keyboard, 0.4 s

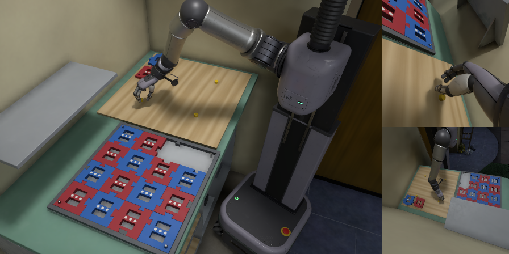R -191 775 992, -15 99 2, -92 -13 -38, 20, tips 14 28 106, 18 61 105, 4 59 105, -8 34 54. Base. Camera 1655, 0 69 73, 100 0 0

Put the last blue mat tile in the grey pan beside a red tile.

> a7 f2 w85 e9 x1
